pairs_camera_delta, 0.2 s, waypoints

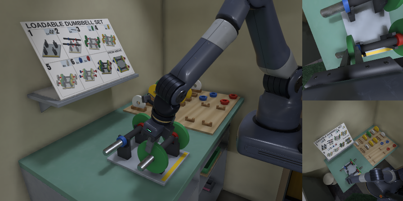R -1 152 689, -25 81 52, 56 -32 76, 15. Base. Camera 517, -3 -93 -37

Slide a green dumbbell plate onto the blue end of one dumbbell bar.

position x=+3 y=-4 z=+2 rotation rx=+0.0 ry=+0.0 rz=+0.0 grip=-15 | base forward=+0 left=+0 turn_left=+0.0
